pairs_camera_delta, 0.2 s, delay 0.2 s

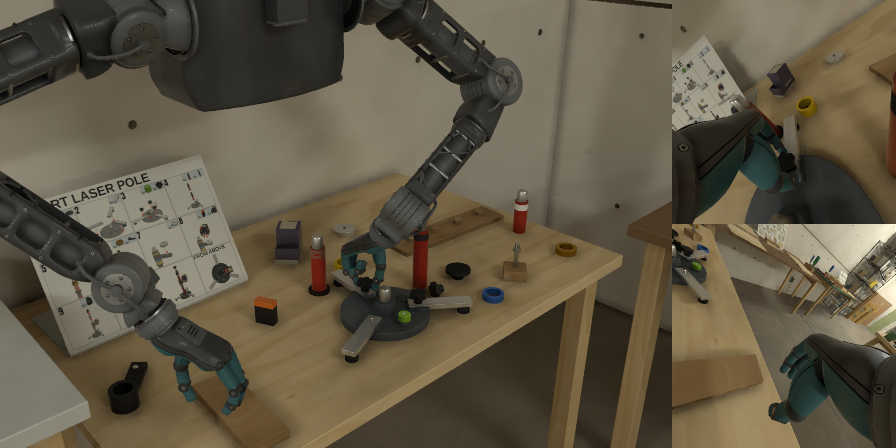R -185 255 1077, 2 91 42, 99 5 -15, 48, tips 15 15 124, 21 78 126, 4 78 125, -12 79 121. L 60 122 1521, 3 91 42, 80 24 -55, 17, tips 17 -24 124, 15 -67 125, 7 -44 70, -10 -42 61. Base. Camera 805, -2 -91 -42

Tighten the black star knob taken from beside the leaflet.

R: position x=+0 y=+0 z=+0 grip=-1 thumb thumb_x=+0 thumb_y=+0 thumb_z=+0 index index_x=+0 index_y=+0 index_z=+0 ring ring_x=+0 ring_y=-1 ring_z=+0 | L: position x=+0 y=+0 z=+0 grip=-16 thumb thumb_x=-6 thumb_y=-14 thumb_z=-3 index index_x=+5 index_y=+15 index_z=-3 middle middle_x=+0 middle_y=+0 middle_z=+0 ring ring_x=+0 ring_y=+0 ring_z=+0
